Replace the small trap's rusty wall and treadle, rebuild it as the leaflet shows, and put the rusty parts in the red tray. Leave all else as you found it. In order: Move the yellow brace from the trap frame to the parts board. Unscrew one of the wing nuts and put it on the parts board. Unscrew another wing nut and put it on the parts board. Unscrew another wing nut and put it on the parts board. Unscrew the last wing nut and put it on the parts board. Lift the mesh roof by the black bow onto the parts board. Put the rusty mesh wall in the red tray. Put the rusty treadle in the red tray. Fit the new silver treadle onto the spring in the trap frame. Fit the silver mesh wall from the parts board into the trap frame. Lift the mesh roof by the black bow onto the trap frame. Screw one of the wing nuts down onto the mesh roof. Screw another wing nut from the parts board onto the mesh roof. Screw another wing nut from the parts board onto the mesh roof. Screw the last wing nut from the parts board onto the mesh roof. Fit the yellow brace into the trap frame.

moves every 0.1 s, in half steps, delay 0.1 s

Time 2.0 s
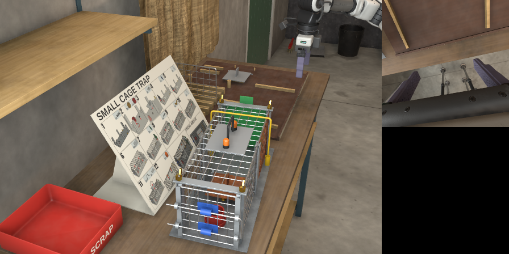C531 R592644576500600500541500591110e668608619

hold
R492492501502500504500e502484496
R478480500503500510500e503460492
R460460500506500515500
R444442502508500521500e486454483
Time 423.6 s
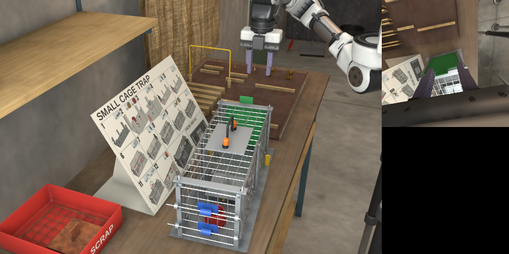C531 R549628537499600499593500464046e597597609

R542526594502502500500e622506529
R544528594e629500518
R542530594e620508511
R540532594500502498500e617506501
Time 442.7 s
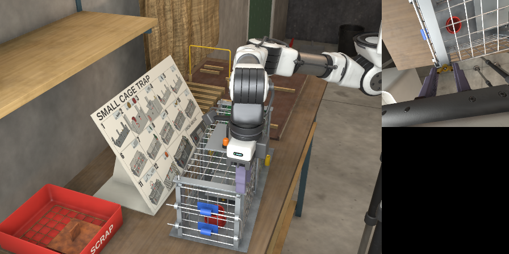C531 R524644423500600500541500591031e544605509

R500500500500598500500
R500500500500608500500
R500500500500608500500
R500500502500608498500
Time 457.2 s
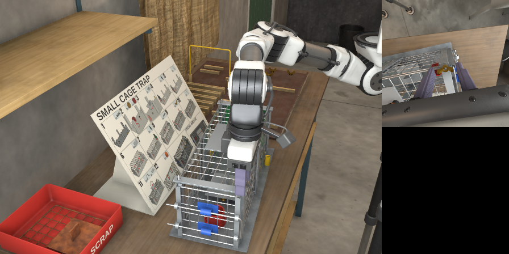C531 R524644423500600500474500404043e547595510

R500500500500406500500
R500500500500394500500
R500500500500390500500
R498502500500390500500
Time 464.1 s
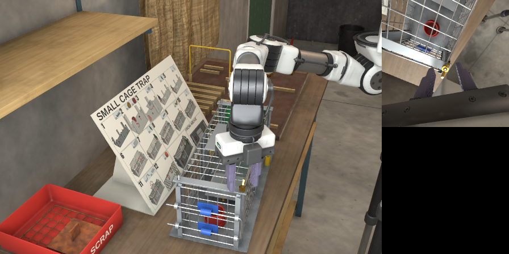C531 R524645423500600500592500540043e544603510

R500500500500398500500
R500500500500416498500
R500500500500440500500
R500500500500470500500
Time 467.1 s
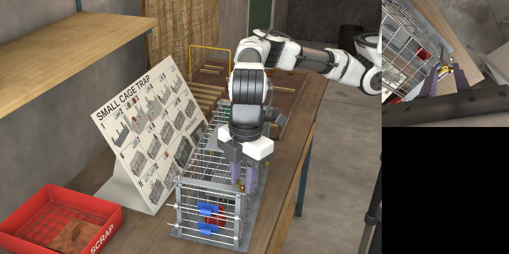C531 R524645423500600500558500419031e545600510

R500500498500608500500
R500500498500602500500
R500500498500584500500
R500500498500560500500
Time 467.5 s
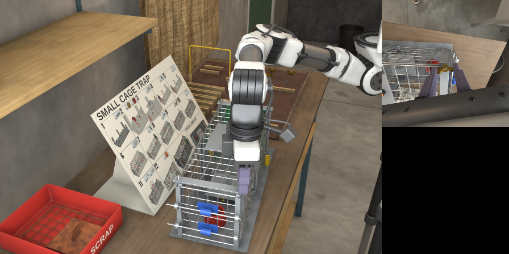C531 R524645423500600500488500401031e547596510

R500500498500530500500
R500500498500510500500
hold
hold
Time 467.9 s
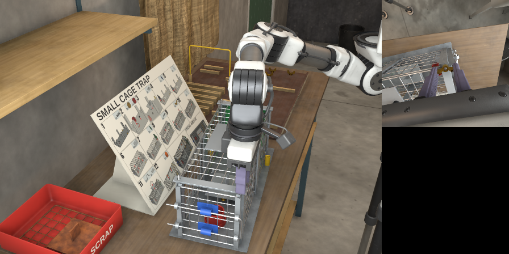C531 R524645423500600500469500405031e547595510

R500500498500498500515
R500500498500498500512
hold
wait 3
R500500500500492500500
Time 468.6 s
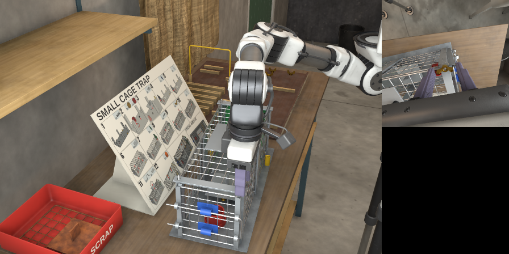C531 R524645423500600500469500405043e547595510

R500500500500470500500
R500500500500442500500
R500500502500416500500
R500500502500398500500
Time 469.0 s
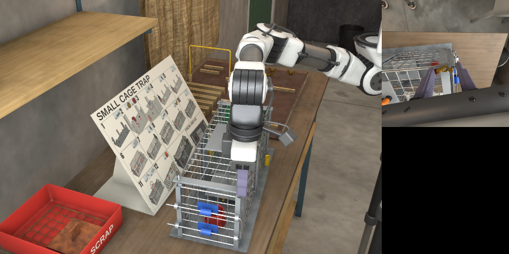C531 R524645423500600500489500401043e547596510

R500500500500392500500
R500502500500390500500
R500500500500390500500
R500500502500390500500
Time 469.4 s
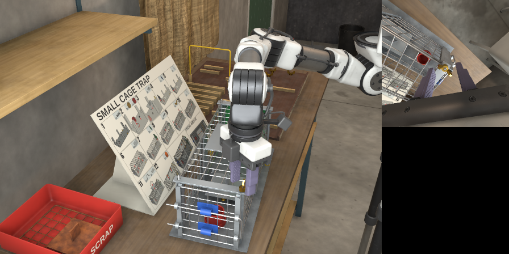C531 R524645423500600500559500419043e546599510

R500500500500390500500
R500500500500390500500
R500500500500392500500
R500500502500392500500
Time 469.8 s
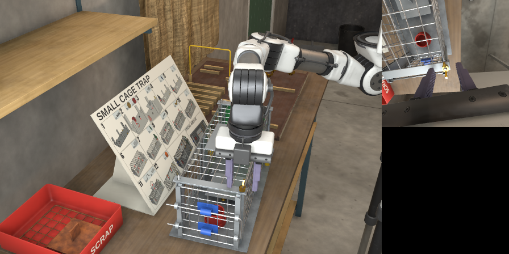C531 R524645423500600500599500484043e545602510

R500500500500390500500
R500500500500390500500
R500500500500390500500
R500500500500398500500
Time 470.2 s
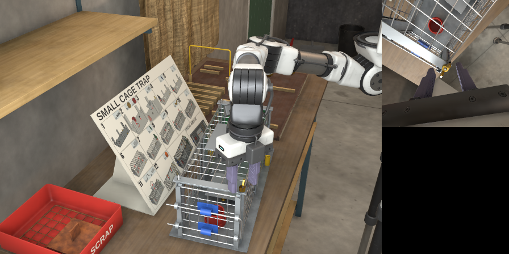C531 R524644423500600500582500558043e544604510

R500500500500416500500
R500500498500440500500
R500502498500470500500
hold
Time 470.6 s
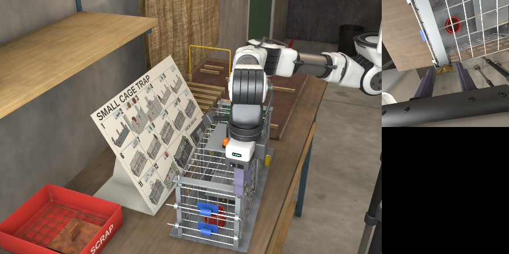C531 R524645423500600500535500594043e544606509

R500500500
R500500500500500500500
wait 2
R500500500500500500460
R500500500500500500460
R500500500500500500460
hold
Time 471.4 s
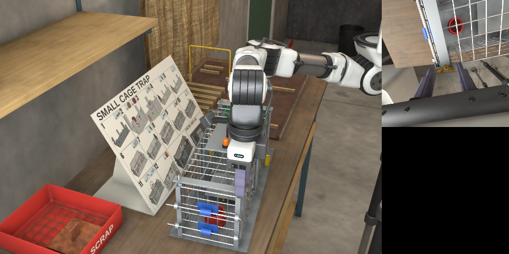C531 R524645423500600500531500595037e544606509

R500500500500500500468
hold
R500500500500510500500
R500500500500532500500
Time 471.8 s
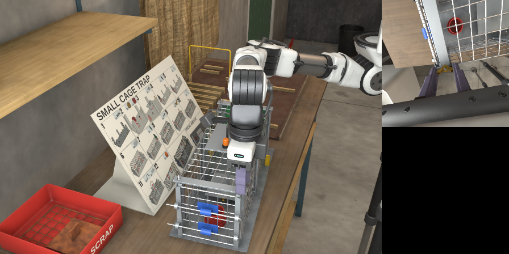C531 R524645423500600500531500595031e544606509

R500500500500558500500
R500500500500584500500
R500500500500600500500
R500500500500608500500
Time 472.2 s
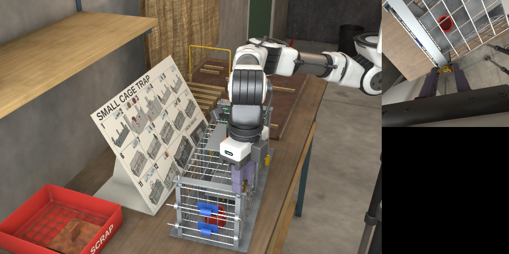C531 R524645423500600500570500571031e544605509

R500500500500610500500e500496500
R500500500500610500500
R500500500500610500500
R500500500500610500500
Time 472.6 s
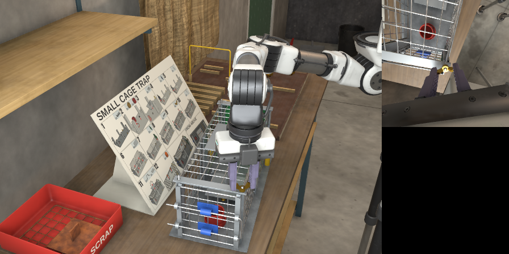C531 R524645423500600500600500502031e544603510

R500500500500610500500
R500500500500608500500
R500500500500608500500
R502500500500610500500
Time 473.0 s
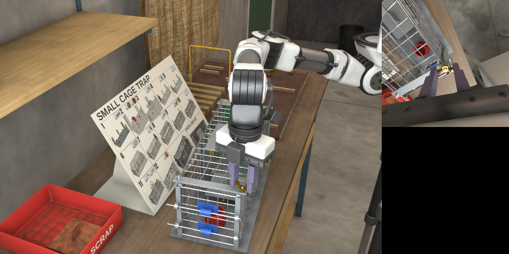C531 R524645423500600500573500432031e545601510

R502500500500610500500
R500500502500610500500
R500500502500602500500
R502500502500584500500
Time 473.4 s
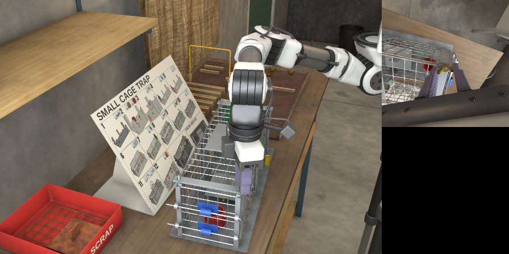C531 R524645423500600500505500400031e546597510

R502500500500560500500
R502500500500532500500
hold
hold
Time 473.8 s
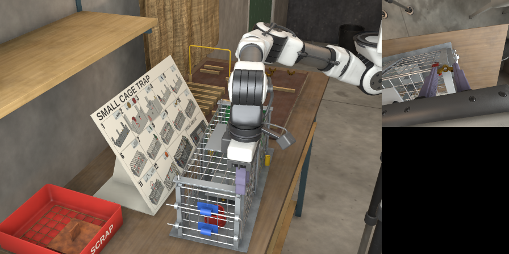C531 R524645423500600500469500405031e547595510

R502500502500498500515
R502500502500498500512
hold
hold
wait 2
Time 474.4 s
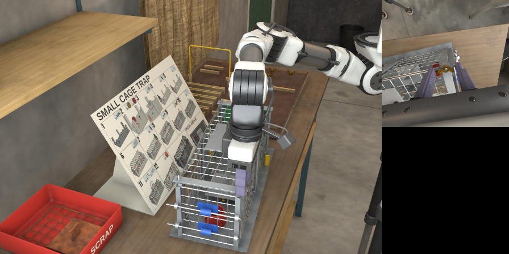C531 R524645423500600500469500405043e547595511

R498500498500498500500
R498500500500480500500
R500500500500456500500
R500500500500428500500
